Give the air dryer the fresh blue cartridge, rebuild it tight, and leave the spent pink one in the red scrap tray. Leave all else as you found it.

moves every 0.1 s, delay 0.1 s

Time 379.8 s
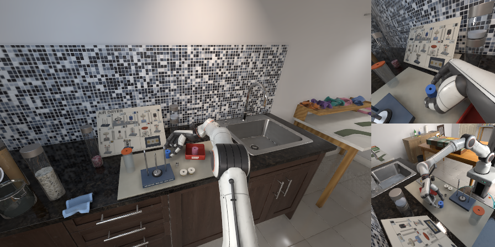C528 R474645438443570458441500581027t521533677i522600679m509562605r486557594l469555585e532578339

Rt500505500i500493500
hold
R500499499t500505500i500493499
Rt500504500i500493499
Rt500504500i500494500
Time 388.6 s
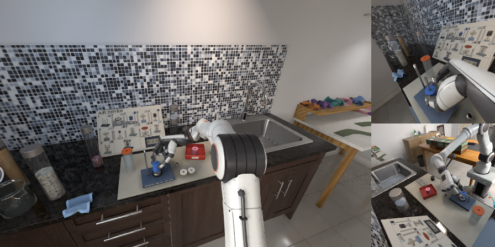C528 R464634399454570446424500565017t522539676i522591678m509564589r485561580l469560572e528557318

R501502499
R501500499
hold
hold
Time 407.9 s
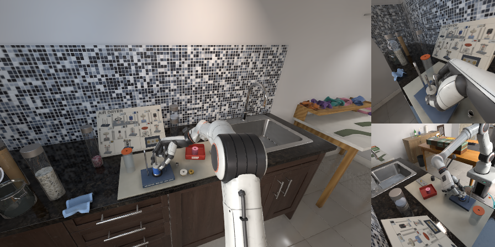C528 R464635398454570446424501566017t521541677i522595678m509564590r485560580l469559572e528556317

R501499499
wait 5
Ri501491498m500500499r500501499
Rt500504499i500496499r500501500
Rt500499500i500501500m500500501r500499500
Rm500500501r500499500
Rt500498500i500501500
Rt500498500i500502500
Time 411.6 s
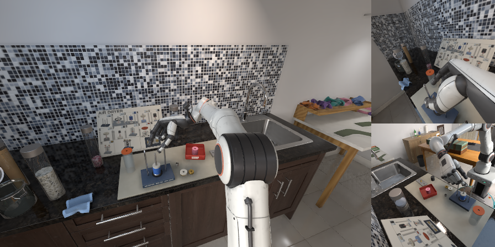C528 R464604398454570446425501566028t521532677i522601678m509562605r486557594l470555585e528552310

R528486505500505500500
R537495506500506501500
R539499506500506501500
R538501506500506500500
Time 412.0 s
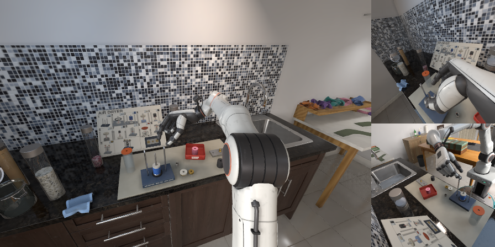C528 R477599401449570450430500571028t521532677i522601678m509562605r486557594l470555585e532550308

R537501506500506500500
R537500506500506500500
R537499507500506499500
R537499507500506499500
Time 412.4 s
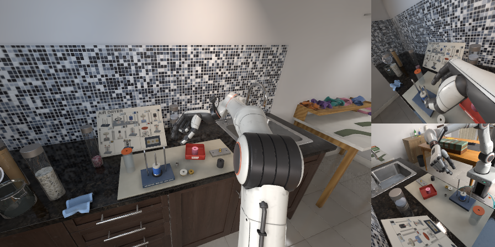C528 R493599405444570455437500578028t521532677i522601678m509562605r486557594l470555585e536550307

R537500507500506500500
R537500506500506500500
R537501506500506500500
R537501506500506500500
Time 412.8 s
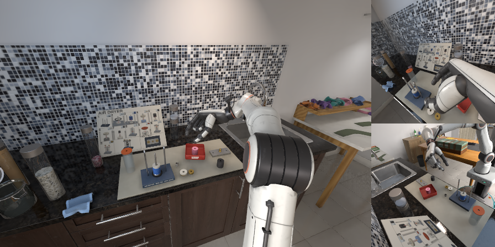C528 R511599409440570462446500584028t521532677i522601678m509562605r486557594l470555585e543551307

R538500506500506499500
R537499506500506499500
R537499505500506500500
R536500505500506500500
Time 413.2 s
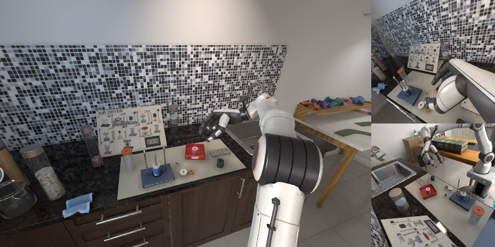C528 R526600412437570467454500589028t521532677i522601678m509562605r486557594l470555585e547552308

R537500506500506500500
R535504506500506500500
R533510505500506499500
R527518504500505499500
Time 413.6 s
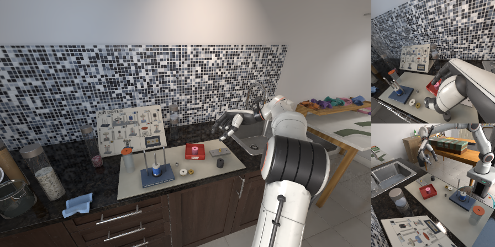C528 R542601416434570473462500593028t521532677i522601678m509562605r486557594l470555585e553555310

R519528503500503500500
R510535501500502500500
R504537499
R500535499
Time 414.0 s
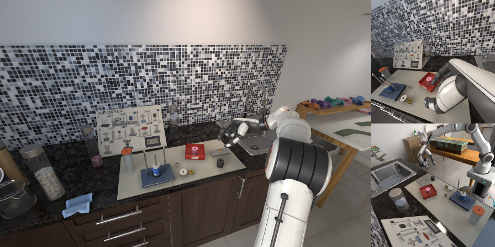C528 R549614417433570476467501594028t521532677i522601678m509562605r486557594l470555585e557558312

R499536499
R499534499
R499532498
R500527498
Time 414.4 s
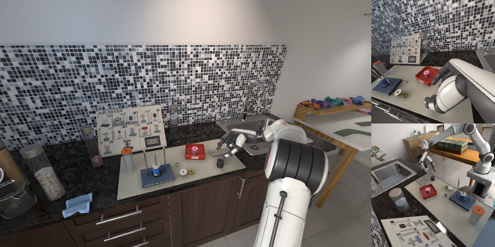C528 R549630417433570476466501594028t521532677i522601678m509562605r486557594l470555585e558560315

R500522498
R500514499
R500508499
R500504499
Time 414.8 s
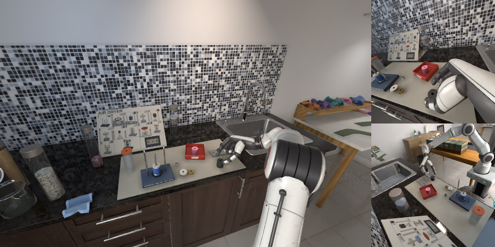C528 R549639417433570476467501594028t521532677i522601678m509562605r486557594l470555585e559562317

hold
hold
hold
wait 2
R498499498
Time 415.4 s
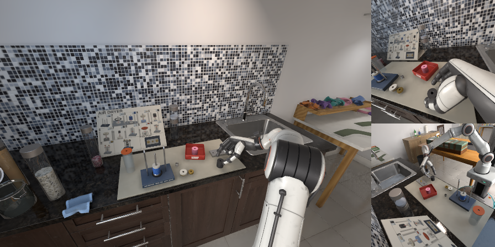C528 R549640417433570476467501594028t521532677i522601678m509562605r486557594l470555585e560562317

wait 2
R500499499
hold
Rt500501500
Ri500498500
R500500499
R500502499
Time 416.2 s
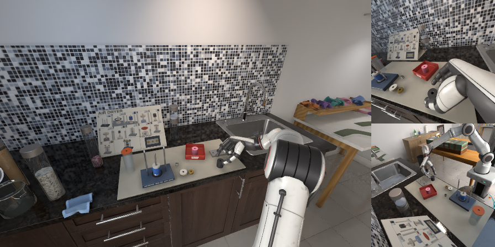C528 R549640417433570476467501594027t522533677i522600678m509562605r486557594l470555585e559562317

R500503499
R500503499
R500504499
R500505499
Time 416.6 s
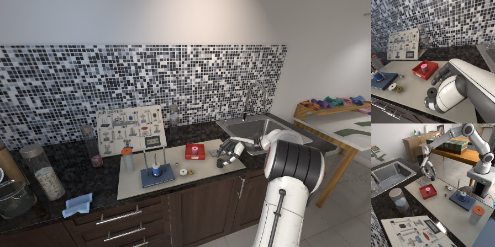C528 R549642417433570476467501594026t522533677i522600678m509562605r486557594l470555585e560563318

R500505498
R500504498
R500504499
R500504500
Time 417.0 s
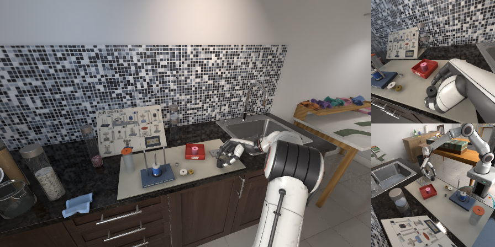C528 R549644417433570476467501594026t522533677i522600678m509562605r486557594l470555585e560564318

R500503499
hold
R499500499
R499500499
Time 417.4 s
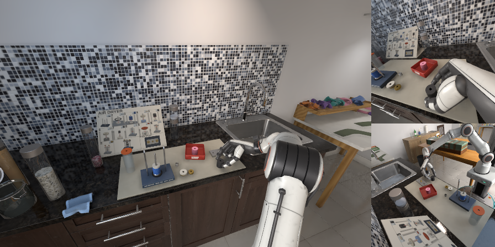C528 R550646417433570476467501594026t522533677i522600678m509562605r486557594l470555585e561564319

hold
hold
Rt500501500
Rt500505500i500495500
hold
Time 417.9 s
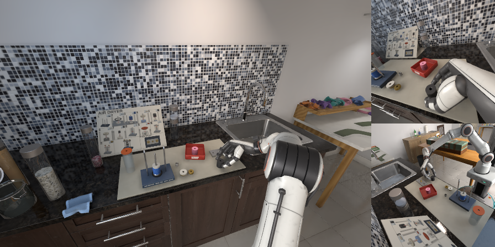C528 R549646417433570476467501594025t522535677i522599678m509562605r486557594l470555585e560564319

Rt500505500i500495500
Rt500505500i500495500
Rt499500500i500499500
Rt500504499i500495499m500500499r500500499l501500499
Rt501509497i501490497m500499495r500500496l501501496
Rt501513497i501487497
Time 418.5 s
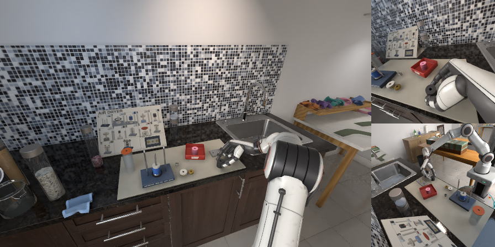C528 R549646417433570476467501594019t521538677i522595678m509562605r486557594l470555585e560564319

Rm500500495r500500496l501501496
Rt501513497i501488497m500500495r500500496l501501496
Rr500500496
Rm500500496r500501496l500501497
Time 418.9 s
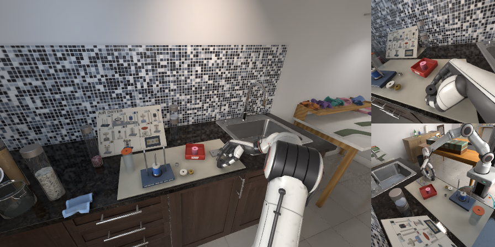C528 R549646417433570476467501594017t522539676i522593678m509562598r486557588l470557579e560564319

Rm500500496r500501496l500501497
R500496499
R500493499m500500496r499501496l500501497
R500487499
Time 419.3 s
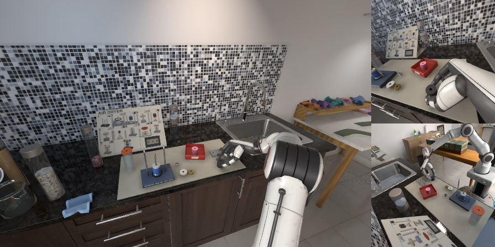C528 R549645417433570476467501594017t522539676i521593678m509562593r486558584l470558575e560564318

R499482499m500501497r499501497l500501498
R499474499
R500468498t500512497m500502498r500502498l500501499
R500465498
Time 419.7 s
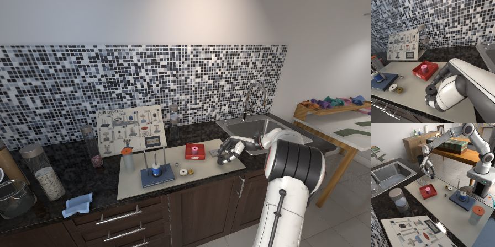C528 R549638417433570476467501594017t522539676i521593678m510563590r486559581l469559573e559562317

R500464498
R499464498
R499463499
R498464499
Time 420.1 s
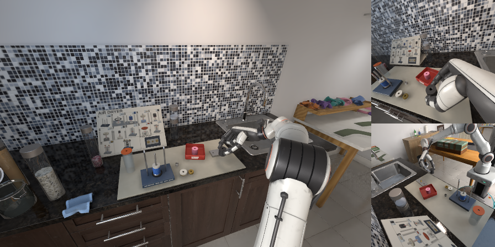C528 R549621417433570476467501594018t521539676i521593678m510564589r486560580l469560572e557558312

R497464499
R495465498
R491466497501498501500
R484470496500497501500
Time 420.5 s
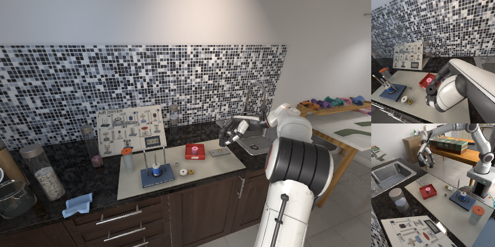C528 R548605417433570476467500594018t521539676i521593678m510564589r486560580l469560572e555556310

R477475495500496500500
R471482494500495500500
R468489493500494500500
R467494492500494500500
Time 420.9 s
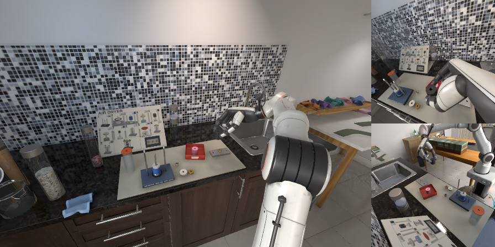C528 R539597415435570473462500592018t521539676i521593678m510564589r486560580l469560572e552554309

R467497492500494501500
R466499492500494501500
R465499492500494500500
R465499492500494500500
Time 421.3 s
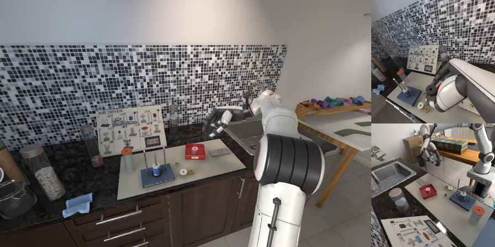C528 R524595412437570467453500588018t521539676i521593678m510564589r486560580l469560572e547552308

R466499493500494500500
R466499492500494500500
R466499492500494501500
R466498492500494501500
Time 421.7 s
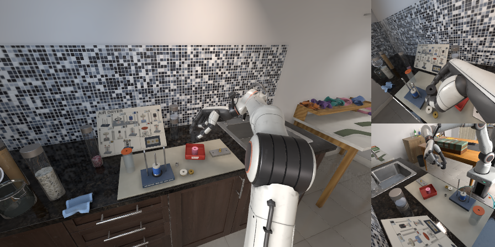C528 R509595409441571461445501583018t521539676i521593678m510564589r486560580l469560572e542551307

R466498492500494500500
R466498492500495500500
R466499492500495500500
R466499492501494501500
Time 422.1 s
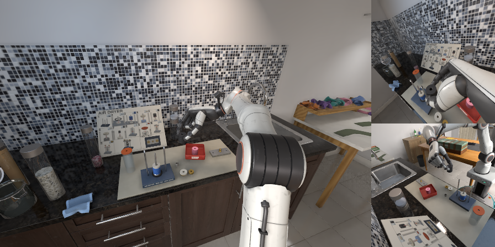C528 R494595405445570455438501578018t521540676i521593678m510564589r486560580l469560572e537550307

R466499492501494501500
R467499492500495500500
R466499492500495500500
R466500493500494501500
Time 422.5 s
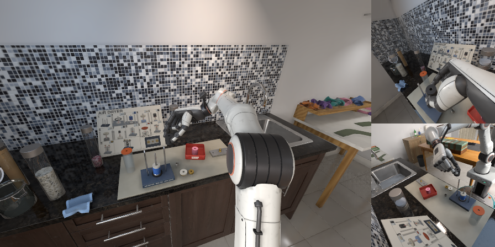C528 R479595402449570450431501572018t521540676i521593678m510564589r486560580l469560572e533550308

R466501493500494501500
R474507494500496500500
R484516495501498500500
R493520498
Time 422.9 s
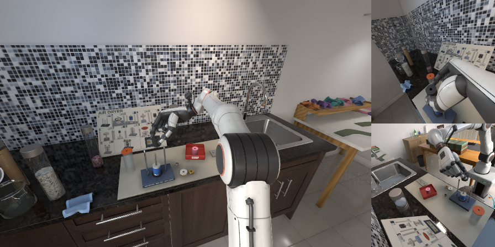C528 R465597399454570446424501565018t521540676i521593678m510564589r486560580l469560572e528552310

R499519499500500501500
R501514499
R501508499
R501503499
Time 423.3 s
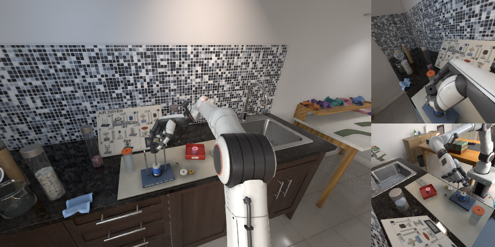C528 R463606398454570445424500565018t521540676i521593678m510564589r486560580l469560572e528552311

hold
hold
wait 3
R502499499
hold
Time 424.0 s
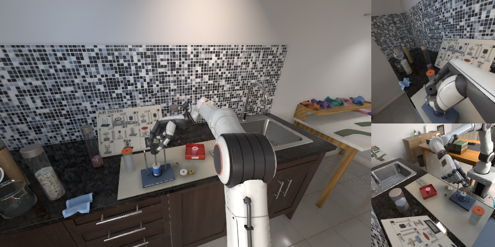C528 R463606398454570446424500565018t521540676i521593678m510564589r486560580l469560572e528552311

hold
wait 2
R500500500
R500501500
R500502499
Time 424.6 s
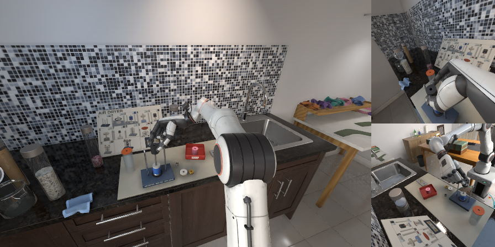C528 R463607399454570446424500565018t521540676i521593678m510564589r486560580l469560572e528552311

hold
R500501499
R500501499
R501502499
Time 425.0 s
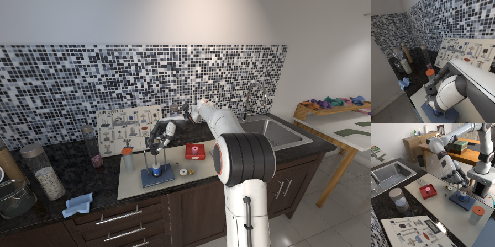C528 R463608399454570446424500565018t521540676i521593678m510564589r486560580l469560572e528552311

R501501499
R501501499
R500502498
R500502498
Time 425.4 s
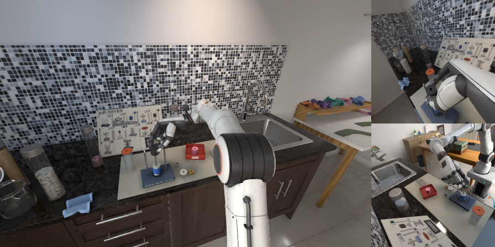C528 R463609399454570446424500565018t521540676i521593678m510564589r486560580l469560572e528552311

R501501499
R501501499
R501503499
R500503499
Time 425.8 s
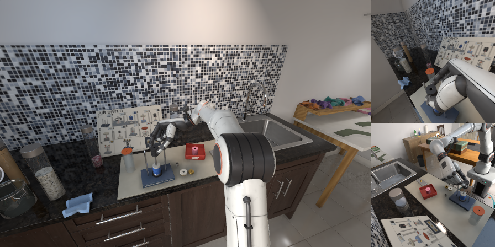C528 R463610398454570446424500565018t521540676i521593678m510564589r486560580l469560572e528552311

R500503499
R501503499
R501503500
hold
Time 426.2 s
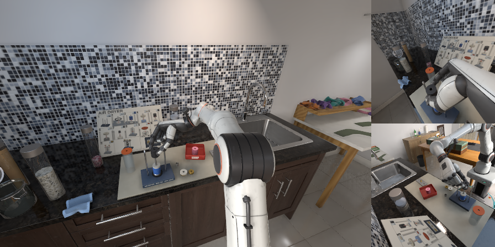C528 R463612399454570446424500565018t521539676i521593678m510564589r486560580l469560572e528553312

hold
R501500499
R501503499
R501506499
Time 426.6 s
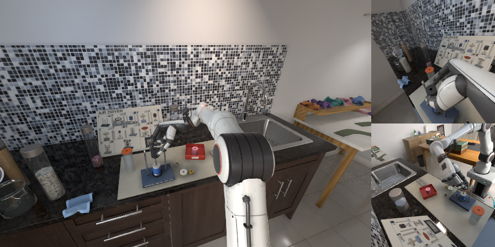C528 R463613399454570446424500565018t521539676i521593678m510564589r486560580l469560572e528553312

R501508499
R501511499
R501513499
R500513499
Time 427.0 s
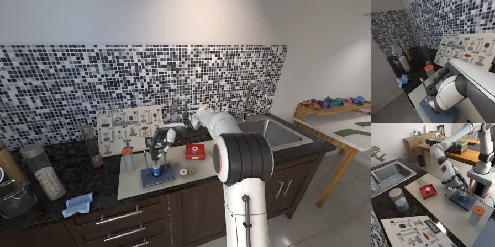C528 R463617399454570446424500565018t521539676i521593678m510564589r486560580l469560572e528553313

R500512499
R501510499
R501507499
R501504499
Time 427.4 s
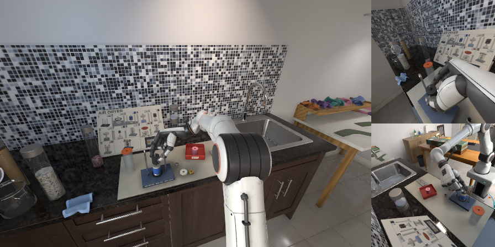C528 R463623398454570446424500565018t521539676i521593678m510564589r486560580l469560572e528554314

R501502499
hold
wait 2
R500500499
R500501499
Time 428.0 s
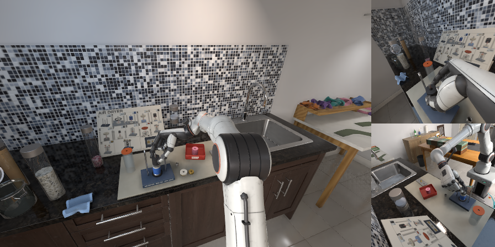C528 R463623398454570446424500565018t521539676i521593678m510564589r486560580l469560572e528554314

R501502499
R501502499
R501502499
R501502499
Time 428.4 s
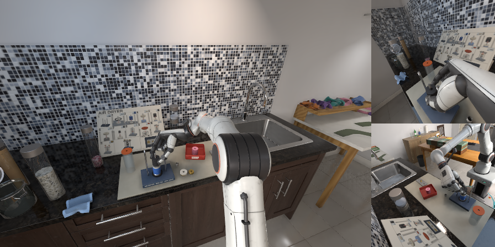C528 R463625398454570446424500565018t521539676i521593678m510564589r486560580l469560572e528554314

R501502499
R500502499
R500502500
R500502500
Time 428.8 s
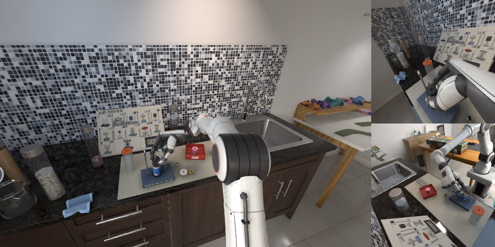C528 R463626398454570446424500565018t521539676i521593678m510564589r486560580l469560572e528554315

R501502499
R501499499
hold
hold
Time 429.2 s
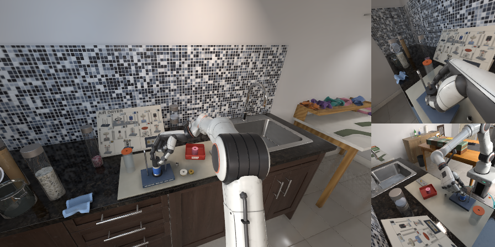C528 R463626399454570446424500565018t522539676i521593678m510564589r486560580l469560573e528555315

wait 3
Rt500506499i501494499
Rt501500500i500499500
Rt500499500i500501500
Rt500498500i500502500
Rt500498500i500502500
Rt500498500i500503500
Rt500496500i500505500m500498506r500500504l501497503
Rm500497510r500498505l500498504
Rm499498512r500498510l501497508
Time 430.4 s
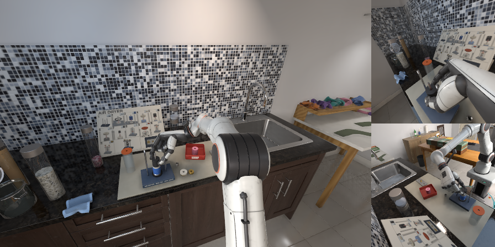C528 R463626399454570446424500565025t522535677i521599678m510563592r486560582l469558574e528555315

Rm499500509l500499505
R500496499t500499500m499501506
R500492499m500500503r500500503l501500502
R500490499m500500503r500500503l501500502
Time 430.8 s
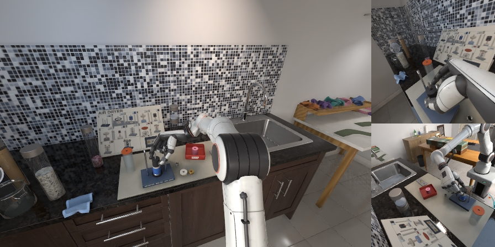C528 R463625399454570446424500565027t521533677i522601678m509562603r486558590l469556580e528554314

R501491499l501500502
R501493499r500499502l500500503
hold
Rr500499501l500499502
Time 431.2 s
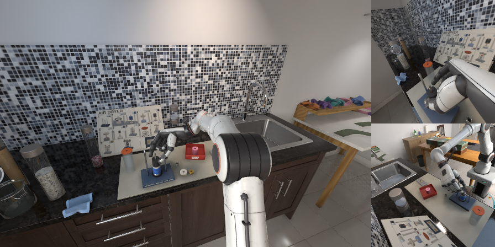C528 R463622399454570446424500565027t521533676i522601678m509561605r486558593l470556583e528554314

R500499499
hold
R501497499t500499500
R501495499
R501490499
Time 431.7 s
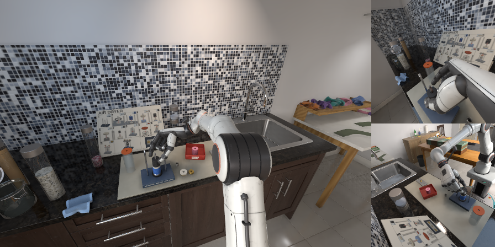C528 R463622398454570446424500565027t521532676i522601678m509561605r486557594l470555585e528554314

R500483499
R500475499
R500469499
R501465499
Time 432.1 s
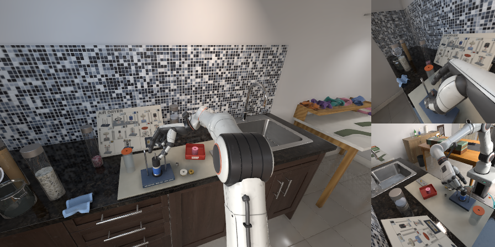C528 R463615398454570446424500565028t521532676i522601678m509561605r486557594l470555585e528553312

R502464499
R511472499500503500500
R524483500500506500500
R534492501499508501500
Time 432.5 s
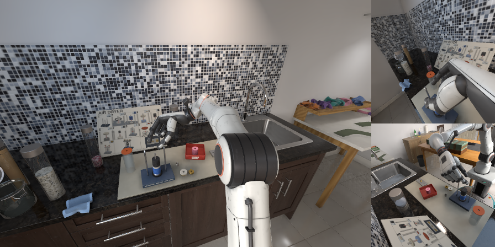C528 R466600399452571448426500568028t521532676i522601678m509561605r486557594l470555585e530550307

R536498501499508501500
R536500501500508500500
R536501501500508500500
R536504501500508500500
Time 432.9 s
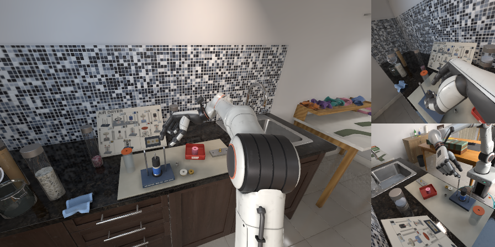C528 R482599400445570454436500577028t521532676i522601678m509561605r486557594l470555585e534547302

R534509501500508499500
R528515500500507499500
R521524500500505500500
R513530499
